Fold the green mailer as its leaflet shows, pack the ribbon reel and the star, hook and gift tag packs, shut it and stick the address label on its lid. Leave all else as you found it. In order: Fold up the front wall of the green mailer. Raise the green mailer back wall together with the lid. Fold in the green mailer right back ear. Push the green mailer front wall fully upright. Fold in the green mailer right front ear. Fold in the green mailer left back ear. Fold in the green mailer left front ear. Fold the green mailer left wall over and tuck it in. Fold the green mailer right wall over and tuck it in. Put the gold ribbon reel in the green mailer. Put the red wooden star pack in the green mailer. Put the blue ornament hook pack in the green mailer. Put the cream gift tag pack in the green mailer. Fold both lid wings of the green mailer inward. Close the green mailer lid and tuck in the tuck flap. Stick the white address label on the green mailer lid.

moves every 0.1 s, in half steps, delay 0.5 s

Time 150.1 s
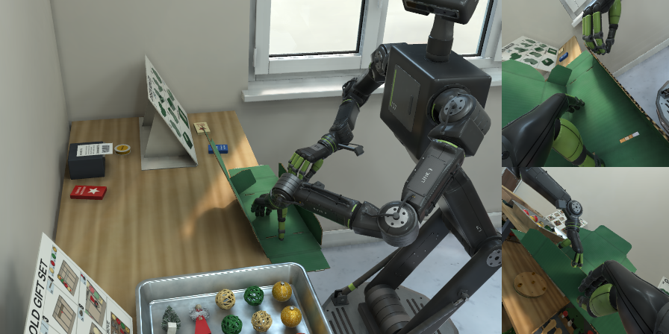C530 R547728627458583463438444445005t515537624i521557625m504557626r487556622l472559609e604695732 L526738585498600502535502406096t515512622i521393624m504392625r487392621l472395601e595689520

R479504495
R485504496r500504501
Rr500505501
R497502499r500505502
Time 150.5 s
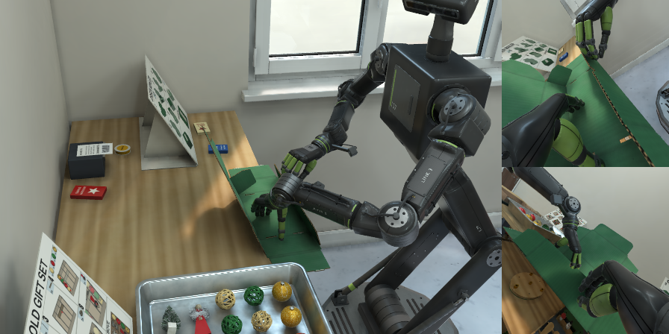C530 R542728626458583463438444445005t515537624i521557625m504557626r487555621l472559609e599695730 L526738585498600502535502406096t515512622i521393624m504392625r487392621l472395601e595689520

Rr500505502
hold
Rr499504502
hold
